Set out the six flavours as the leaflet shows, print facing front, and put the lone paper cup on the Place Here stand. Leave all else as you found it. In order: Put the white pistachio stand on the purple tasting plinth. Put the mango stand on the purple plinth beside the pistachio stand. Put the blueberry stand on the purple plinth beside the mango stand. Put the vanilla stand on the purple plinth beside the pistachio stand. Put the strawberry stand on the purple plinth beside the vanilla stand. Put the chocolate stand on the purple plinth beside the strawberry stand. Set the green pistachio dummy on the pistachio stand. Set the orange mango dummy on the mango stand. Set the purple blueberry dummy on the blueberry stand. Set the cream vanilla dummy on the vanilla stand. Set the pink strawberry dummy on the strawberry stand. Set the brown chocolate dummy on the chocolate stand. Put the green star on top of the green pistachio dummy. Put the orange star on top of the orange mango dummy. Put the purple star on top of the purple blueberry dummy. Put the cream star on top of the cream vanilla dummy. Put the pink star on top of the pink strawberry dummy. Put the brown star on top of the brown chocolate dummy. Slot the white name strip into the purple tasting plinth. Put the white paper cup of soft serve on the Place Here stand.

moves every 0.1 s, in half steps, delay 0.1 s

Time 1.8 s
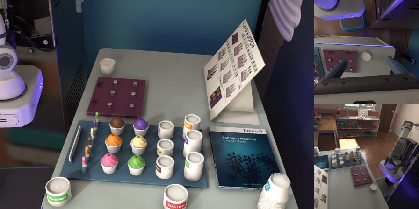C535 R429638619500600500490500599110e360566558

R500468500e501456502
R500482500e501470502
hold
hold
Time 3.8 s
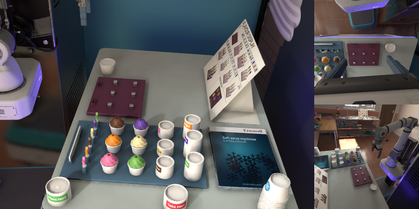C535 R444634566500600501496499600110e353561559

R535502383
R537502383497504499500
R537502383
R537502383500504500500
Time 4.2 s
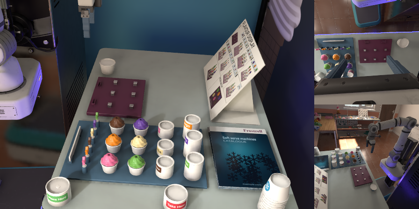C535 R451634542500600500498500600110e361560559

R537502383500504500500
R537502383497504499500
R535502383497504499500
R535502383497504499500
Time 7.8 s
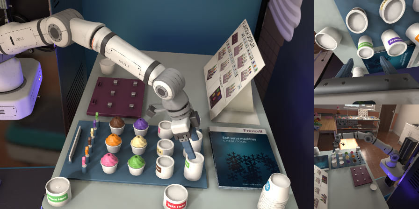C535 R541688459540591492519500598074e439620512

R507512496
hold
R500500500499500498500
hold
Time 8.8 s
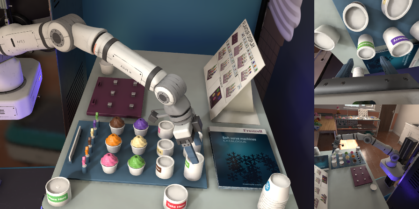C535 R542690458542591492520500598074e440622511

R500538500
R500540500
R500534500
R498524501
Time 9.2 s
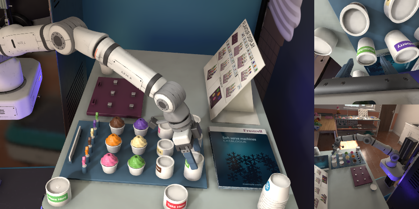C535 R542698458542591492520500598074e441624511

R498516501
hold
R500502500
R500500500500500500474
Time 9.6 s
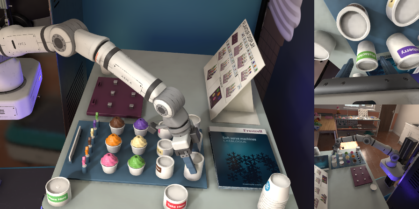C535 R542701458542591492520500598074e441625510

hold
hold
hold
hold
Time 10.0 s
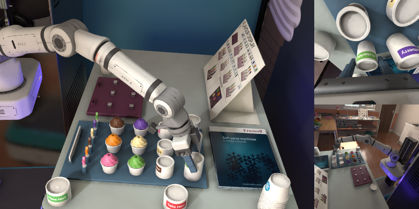C535 R542701458542591492520500598056e441625510

hold
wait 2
R500490500500500500490
R500476500
R500452500
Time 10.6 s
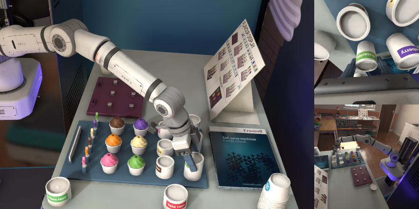C535 R542699458541591492520500598055e441624511

R499432503
R494414515
R486408533500498500500
R475414559
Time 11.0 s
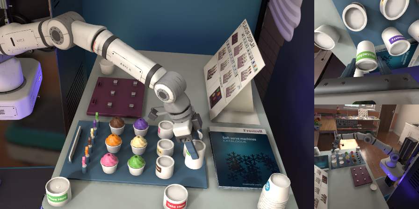C535 R541684461542591492519500598055e438615513

R465432583500496500500
R458454600
R456470603501496502500
R455480606501496502500
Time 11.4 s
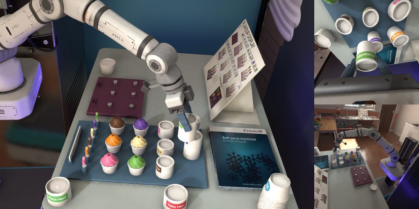C535 R534673479542590492517500599055e429596525

R455488606501496502500
R453494607501496502500
R453500607501496502500
R455504606500496500500
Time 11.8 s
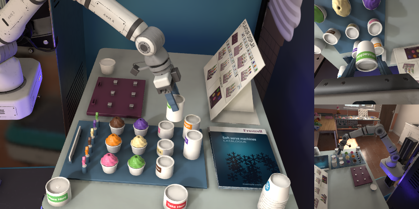C535 R525672501542591494515500599055e420583536

R456506608500496500500
R454508609500496500500
R455510606501496502500
R455514606501496502500
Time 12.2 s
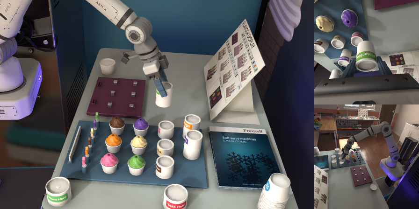C535 R516674523542591495512500599055e412575546

R455516606501494502500
R455518606
R454520604502496499500
R456522603502496499500
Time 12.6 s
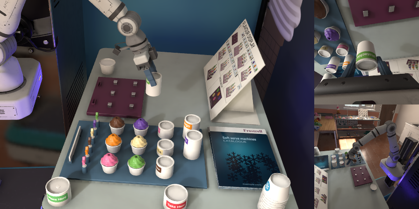C535 R507678544542591496509500600055e406571555

R457524605500496500500
R457526605501496502500
R454528604501496502500
R457530601500496500500
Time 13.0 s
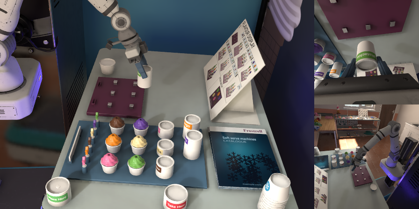C535 R498683565542591497507500600055e403570562

R457534598500496500500
R464536585500496500500
R471534568503496501500
R482528542
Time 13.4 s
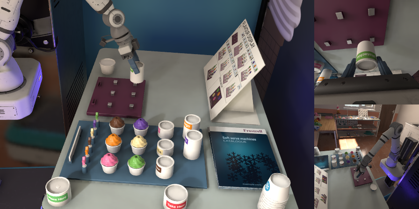C535 R491690583542591498504500600055e403570569

R491520521
R497512506
hold
R498500501
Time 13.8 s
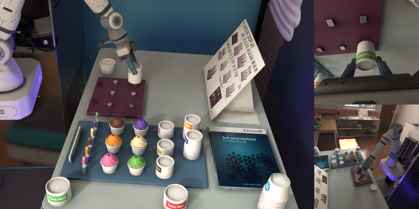C535 R490693585542591499504499600055e405571571

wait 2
R502500499
R504504500
R504508500
R504510500
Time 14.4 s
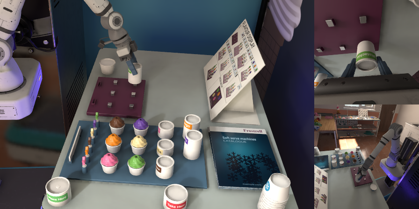C535 R490694586542591499504500600055e406572571

R503510501
R501512502
R500512500
R500510500
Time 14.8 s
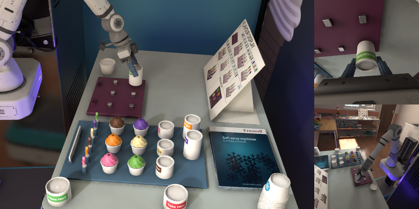C535 R491696586542591499504499600055e408573572

R499510498
R500510500
R500510500
hold
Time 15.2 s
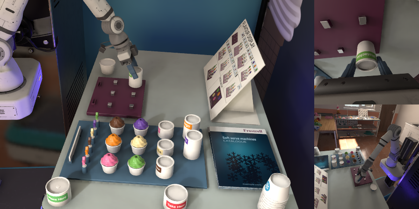C535 R491699586542591499504499600055e409573572

hold
R500502500500500500512
hold
hold
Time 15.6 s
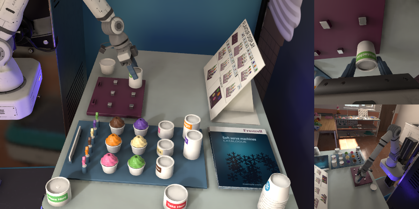C535 R491699586542591499504500600055e409573572

hold
hold
hold
hold
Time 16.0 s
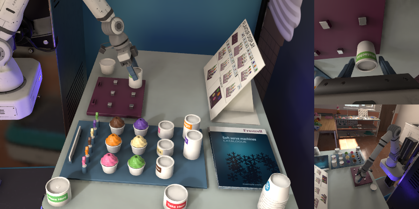C535 R491699586542591499504500600067e409574572

R500492500
R500480500
R500460500
R501444497
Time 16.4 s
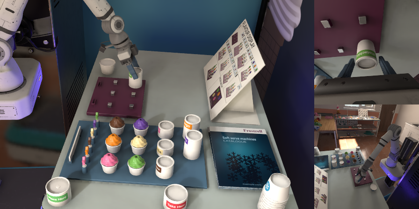C535 R491695586542591499504500600067e407572571

R509442484498498501500
R524452464499494503500
R543468440500490504500
R556476422500488504507
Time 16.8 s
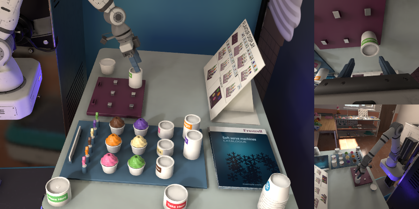C535 R495685579541591500500500600067e403570567

R561482410498486505500
R562486405498486505500
R564492404498486505500
R564496404498486505500
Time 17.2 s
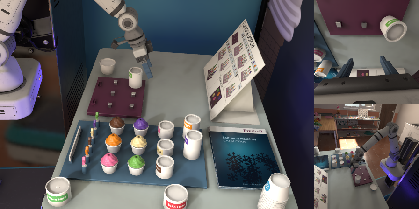C535 R508683561537593504491500600074e411573559

R564498404498484505500
R564500404497484504500
R564502404497486504500
R564504404498486505500
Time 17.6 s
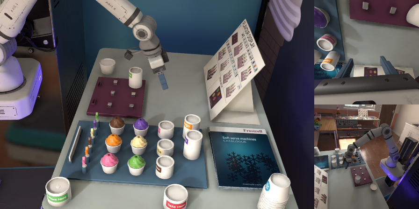C535 R520683541533594506480500598074e422581550

R564506404498486505500
R564508404498486505500
R563512407498486505500
R561514408498486505500
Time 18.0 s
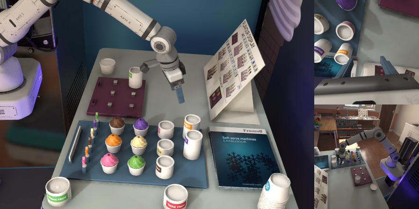C535 R533684522527596509470500595074e434594540

R556520418497488504500
R545520432499490503500
R530520454498494501500
R517518473498496501500
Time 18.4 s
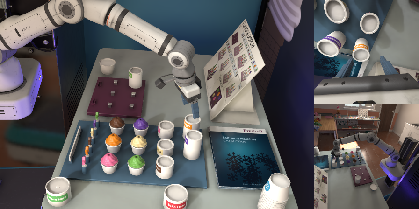C535 R542688508524597510463499593074e443610531

R508512489
hold
R500500500
hold
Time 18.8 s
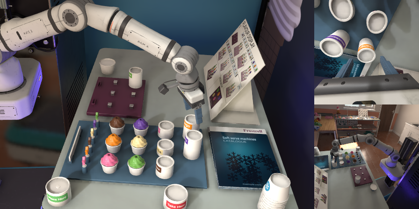C535 R543690506524597510462500593074e444612531

hold
R500508500
R500520500
R500536500
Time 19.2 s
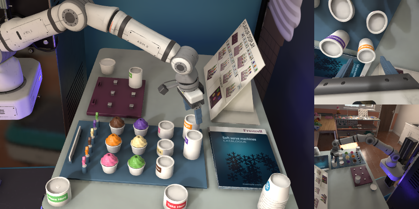C535 R543692506524597510462500593074e444613531

R502542499
R500538500
R500526500
hold
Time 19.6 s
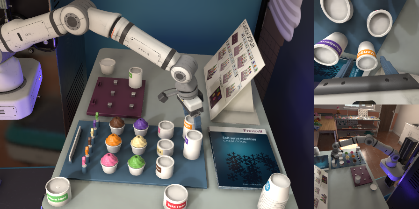C535 R544699506524597510462500593074e446615530

R500502500
hold
R500500500500500500474
hold
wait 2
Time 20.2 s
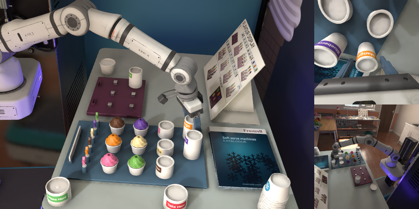C535 R544699506524597510462500593065e446616530

hold
hold
hold
hold
R500500500500500500490
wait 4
R498490501
R496480505
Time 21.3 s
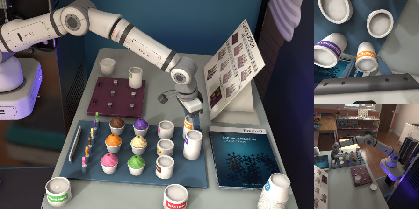C535 R544699506524597510462500593055e446616530

R484468517500504500500
R468462533500508500500
R449460553500510500500
R436464566500514500500
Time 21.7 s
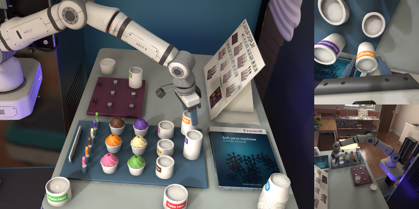C535 R540693511524597509466500594055e440605534

R427472576500516500500
R423478580500516500500
R421484581501516502500
R423486580501516502500
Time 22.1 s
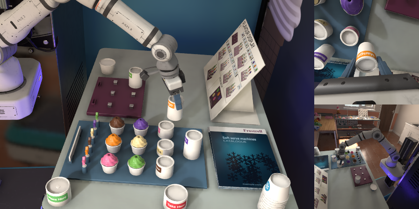C535 R525688526526596506476500597055e428588544

R423490580501516502500
R424492582501518502500
R421496581500518500500
R423498580500516500500
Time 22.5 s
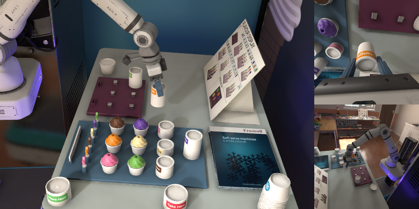C535 R510687543526597503488500599055e417577553

R425502579501516502500
R427506576501516502500
R438514566501514502500
R449516553500510500500
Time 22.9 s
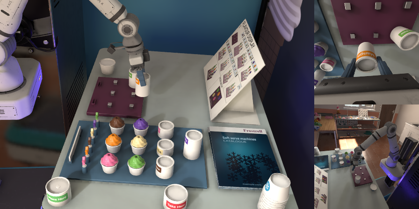C535 R494688560526597500501500600055e407572560

R470520532500506500500
R483518516
R494512506
hold
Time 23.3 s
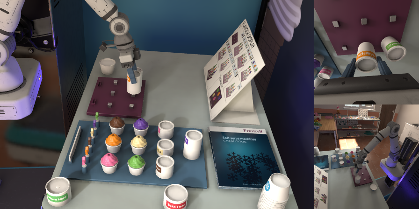C535 R489692564526597499503500600055e407571562

hold
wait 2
R501502497
R501508497
R502512499500502500500
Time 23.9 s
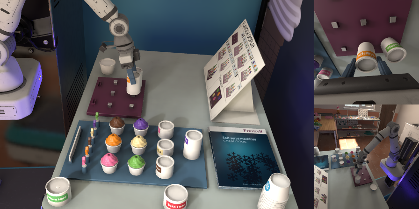C535 R489692564526597499503500600055e407572562

R500512500
R500510500
R500510500
R500510500
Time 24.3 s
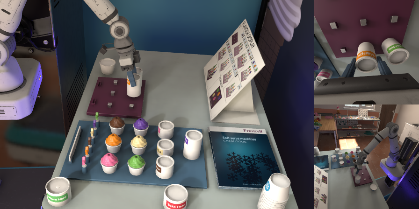C535 R490695564526597499504500600055e409572562

R500512500
R500516500
R500520500
R502516499
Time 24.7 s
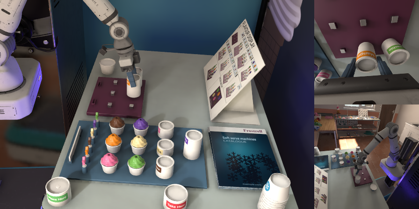C535 R489697564526597499504500600055e410573562

hold
hold
R501502497500500500512
hold
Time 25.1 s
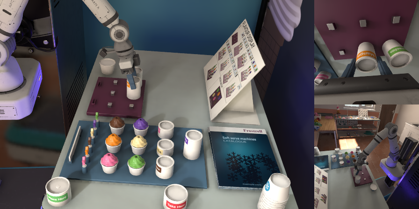C535 R489698564526597499504500600055e410573562

hold
hold
R498498501
R498490501
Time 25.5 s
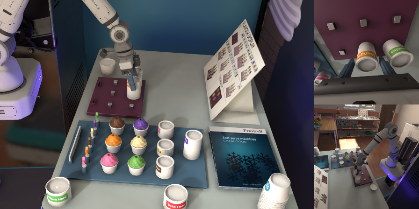C535 R490698564526597499504500600067e411573562

R500478500
R504458498
R507444492
R521442471500502500500
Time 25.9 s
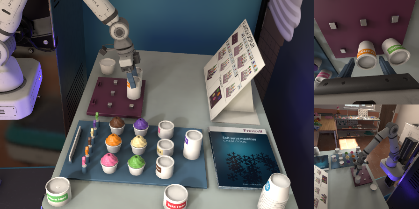C535 R490692564526596499504500600067e406571561

R535450447500506500507
R550462425501508502500
R557474412500508500500
R561482406500508500500
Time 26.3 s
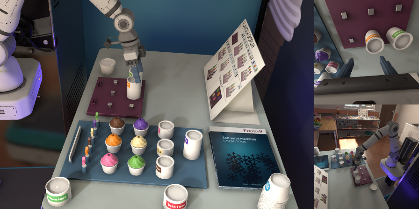C535 R497683552525597498508500600074e408572556

R561488403500510500500
R563492402500510500500
R564496404497510499500
R564498404497510499500
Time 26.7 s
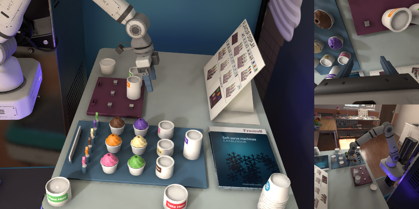C535 R510680533525597497514499599074e417578548

R562500405499508498500
R561502403500508500500
R563504402500510500500
R564508404499510498500
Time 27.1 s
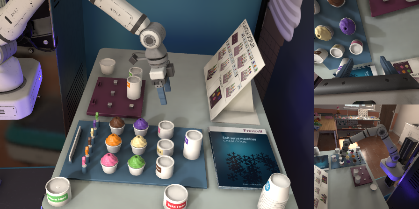C535 R522680513525597495520500598074e428588539

R562512405499510498500
R561514406499508498500
R560516409500508500500
R550522421499508498500
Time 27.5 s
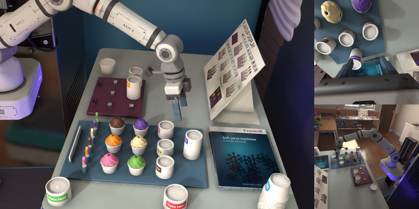C535 R536683492524597494527500596074e438604529

R541524437499506498500
R526520459499504498500
R515516478
R507510492
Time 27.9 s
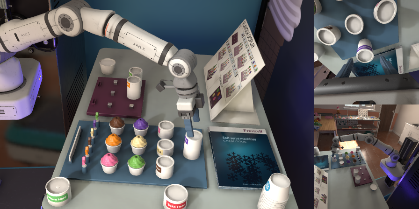C535 R542687483524597493530499595074e444616523

hold
hold
hold
hold
hold
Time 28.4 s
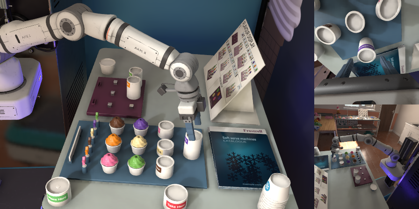C535 R542688482525597492530500595074e444617523

R500510500
R501520502
R501536502
R501542502
R500538500
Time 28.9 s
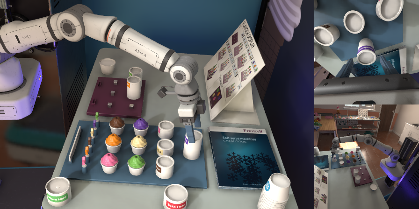C535 R543693482525597492530500595074e445619523

R500526500
hold
hold
hold
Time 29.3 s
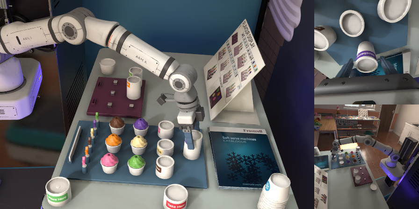C535 R543698482525597492530500595074e445620523

R500500500500500500474
hold
hold
hold
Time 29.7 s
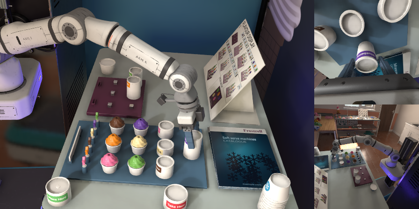C535 R543698482525597492530500595057e445620523

hold
hold
hold
R500500500500500500490
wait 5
R498488501
R496476502
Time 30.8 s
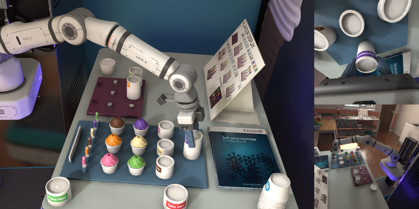C535 R543698482525597493530500595055e445620523

R488456511
R477444524500498500500
R458440548500494500500
R439446567500490500500
